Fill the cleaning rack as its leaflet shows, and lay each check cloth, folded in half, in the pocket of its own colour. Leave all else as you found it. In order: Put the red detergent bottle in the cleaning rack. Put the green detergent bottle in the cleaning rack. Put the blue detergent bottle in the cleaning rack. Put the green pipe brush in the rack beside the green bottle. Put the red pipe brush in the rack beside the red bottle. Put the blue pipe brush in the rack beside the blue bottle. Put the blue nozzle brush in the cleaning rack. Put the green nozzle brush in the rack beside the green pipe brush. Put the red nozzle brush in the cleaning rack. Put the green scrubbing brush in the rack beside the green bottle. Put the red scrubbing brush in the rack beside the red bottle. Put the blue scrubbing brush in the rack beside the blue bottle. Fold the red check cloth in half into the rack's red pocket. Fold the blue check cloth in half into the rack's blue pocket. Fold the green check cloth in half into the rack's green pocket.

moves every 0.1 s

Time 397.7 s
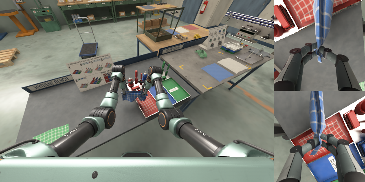C552 R515657367473596496501505600000t500491645i512508645m488508645e542608290 L477657367509599494501494400000t500507644i512492645m488493645e461606291 E500552

B532531418
B531530420
B529528424
B528527427
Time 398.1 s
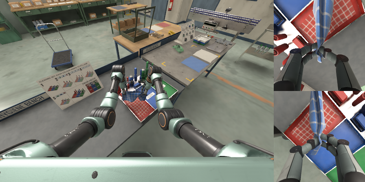C552 R515657367473596496501505600000t500492645i512508645m488508645e542608290 L477657367509599494501494400000t500507644i512492645m488493645e461607291 E500552

B525525433
B523523440
B519520448
B516517456
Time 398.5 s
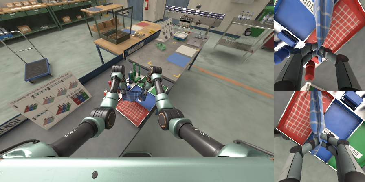C552 R515657366473596496501505600000t500492645i512508645m488508645e542608290 L477657367509599494501494400000t500507644i512492645m488493645e461607291 E500552

B512513468
B509510476
B505505486
hold
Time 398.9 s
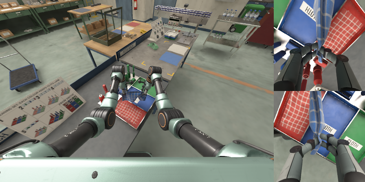C552 R515657366473596496501505600000t500492645i512508645m488507645e542608289 L477657366509599494501494400000t500507644i512492645m488493645e461607290 E500552

hold
hold
hold
R500499500
